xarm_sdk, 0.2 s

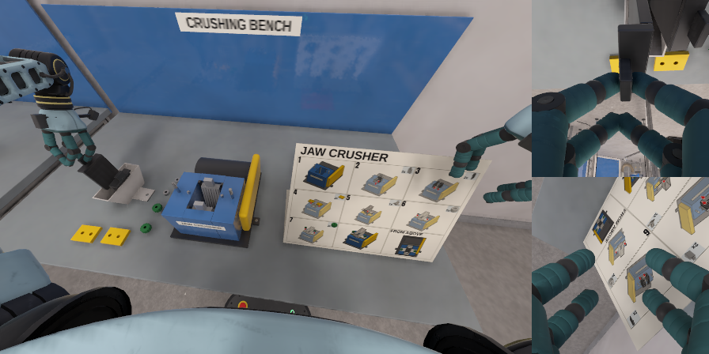R 332 -331 315, 0 -1 -100, 87 49 0, 36, tips 19 -26 131, 19 26 131, -19 26 131, -19 -26 131. L 419 568 182, -48 6 -88, -12 -99 0, 1, tips 19 12 129, 19 -5 130, -19 -5 130, -19 4 130. Camera 128 8 547, 60 5 -80, 9 -100 0
right.set_servo_cartesian([331.5, -330.8, 314.6, -179.7, 0.4, 119.6])
right.set_gripper_position(278)
right.move_thumb(18.5, -26.2, 130.8)
right.move_index(18.6, 26.4, 131.1)
right.move_middle(-18.6, 26.2, 131.1)
right.move_ring(-18.6, -26.4, 131.1)
left.set_servo_cartesian([418.9, 567.5, 182.0, -179.9, 28.8, -6.7])
left.set_gripper_position(10)
left.move_thumb(19.2, 12.2, 129.4)
left.move_index(18.6, -5.3, 129.6)
left.move_middle(-18.6, -5.4, 130.0)
left.move_ring(-18.6, 3.5, 129.7)

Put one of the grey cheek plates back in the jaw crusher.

right.set_servo_cartesian([331.4, -331.0, 314.5, -179.8, 0.4, 119.6])
right.set_gripper_position(280)
right.move_thumb(18.5, -26.2, 131.6)
right.move_index(18.6, 26.3, 131.1)
right.move_middle(-18.6, 26.4, 131.2)
right.move_ring(-18.6, -25.8, 131.2)
left.set_servo_cartesian([419.0, 567.1, 185.3, -180.0, 28.7, -6.7])
left.set_gripper_position(0)
left.move_thumb(18.9, -16.3, 110.8)
left.move_index(18.6, 34.6, 92.7)
left.move_middle(-18.6, 35.4, 92.1)
left.move_ring(-18.6, -36.1, 91.0)
